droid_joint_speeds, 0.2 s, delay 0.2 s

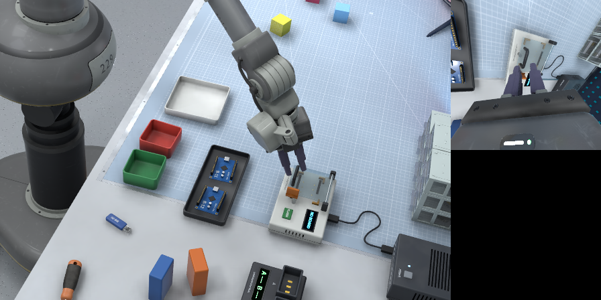R joints 24 58 2 73 16 33 28, 662 -230 851, 34 5 -94, 84 44 32, 20. Torso joints 102. Camera 711 -1258 1862, -13 70 -70, 96 27 9

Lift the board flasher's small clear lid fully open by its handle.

[-0.01, 0.14, 0.02, -0.06, 0.07, -0.14, 0.08, 0.79, 0.000]
